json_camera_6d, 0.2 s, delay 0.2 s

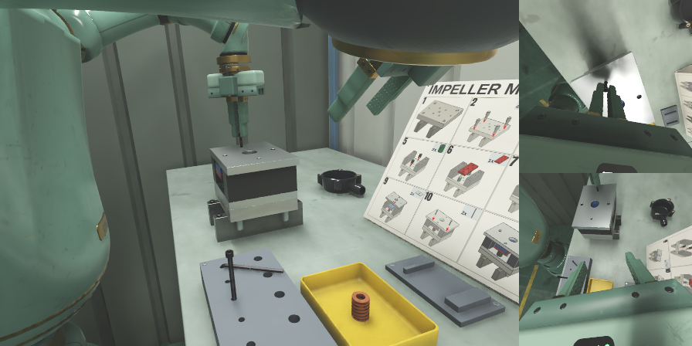R 130 -86 410, -36 55 75, 81 -21 55, 70. L -42 -90 675, 7 96 27, 92 4 -38, 9. Base. Camera 287, -7 -96 -27
{"right": {"position": [0.130, -0.086, 0.410], "rotation": [-0.459, -0.809, 0.367, 0.810, -0.211, 0.547], "gripper": 0.070}, "left": {"position": [-0.042, -0.090, 0.675], "rotation": [0.379, -0.276, 0.883, 0.923, 0.043, -0.382], "gripper": 0.009}, "base": [0.000, 0.000, 0.000]}

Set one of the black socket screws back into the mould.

{"right": {"position": [0.130, -0.086, 0.410], "rotation": [-0.460, -0.808, 0.367, 0.810, -0.213, 0.547], "gripper": 0.070}, "left": {"position": [-0.041, -0.080, 0.677], "rotation": [0.378, -0.276, 0.884, 0.923, 0.042, -0.382], "gripper": 0.000}, "base": [0.000, 0.000, 0.000]}
